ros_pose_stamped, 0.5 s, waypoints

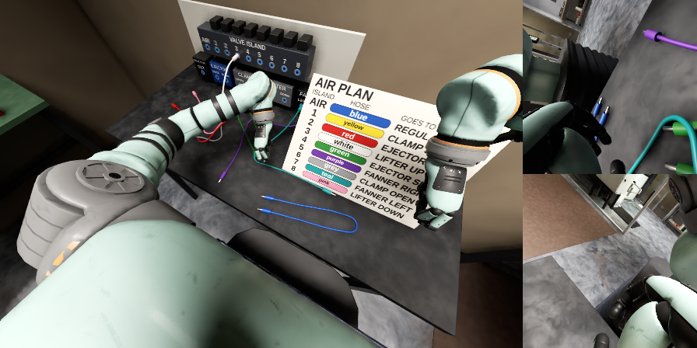R 340 -162 193, 11 -12 -99, -98 -18 -8, 12, tips 15 22 90, 14 57 92, 5 37 62. L 397 202 55, 7 -37 -93, 98 20 0, 12, tips 14 -22 90, 14 -57 92, 5 -36 62. Base. Head 30 56. Camera 102 36 535, 40 28 -87, 50 -87 -5
right_pose: {position: {x: 0.3398, y: -0.1623, z: 0.1933}, orientation: {x: 0.764, y: -0.641, z: 0.080, w: 0.012}}
right_gripper: {position: 0.0122}
right_thumb: {thumb_x: 0.0147, thumb_y: 0.0222, thumb_z: 0.0901}
right_index: {index_x: 0.0142, index_y: 0.0573, index_z: 0.0917}
right_middle: {middle_x: 0.0053, middle_y: 0.0366, middle_z: 0.0621}
left_pose: {position: {x: 0.3970, y: 0.2018, z: 0.0545}, orientation: {x: 0.620, y: 0.761, z: -0.120, w: 0.147}}
left_gripper: {position: 0.0119}
left_thumb: {thumb_x: 0.0140, thumb_y: -0.0220, thumb_z: 0.0902}
left_index: {index_x: 0.0143, index_y: -0.0566, index_z: 0.0918}
left_middle: {middle_x: 0.0052, middle_y: -0.0365, middle_z: 0.0622}
base: {forward: 0.0000, left: 0.0000, turn_left: 0.000}
head: {pan: 0.522, tilt: 0.977}

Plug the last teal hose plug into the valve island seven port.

right_pose: {position: {x: 0.3411, y: -0.1643, z: 0.1927}, orientation: {x: 0.764, y: -0.640, z: 0.080, w: 0.012}}
right_gripper: {position: 0.0123}
right_thumb: {thumb_x: 0.0144, thumb_y: 0.0218, thumb_z: 0.0907}
right_index: {index_x: 0.0143, index_y: 0.0577, index_z: 0.0910}
right_middle: {middle_x: 0.0053, middle_y: 0.0367, middle_z: 0.0620}
left_pose: {position: {x: 0.3863, y: 0.1908, z: 0.0327}, orientation: {x: 0.655, y: 0.732, z: -0.128, w: 0.141}}
left_gripper: {position: 0.0123}
left_thumb: {thumb_x: 0.0141, thumb_y: -0.0221, thumb_z: 0.0902}
left_index: {index_x: 0.0143, index_y: -0.0556, index_z: 0.0908}
left_middle: {middle_x: 0.0051, middle_y: -0.0366, middle_z: 0.0623}
